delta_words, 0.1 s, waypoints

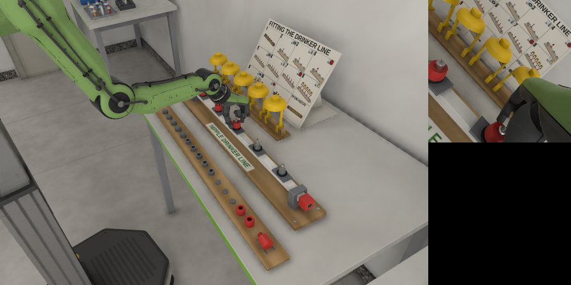R 31 685 943, 7 99 -9, 78 0 62, 19, tips 15 23 124, 15 71 126, 6 43 74, -10 40 66. Base. Camera 786, -4 63 77, 100 7 0

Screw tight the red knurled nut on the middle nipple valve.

R left 2 down 1 tipnear 4 ccw 7 tipright 3 open 1t501500500i500499500m500500500r500500500 B500500500
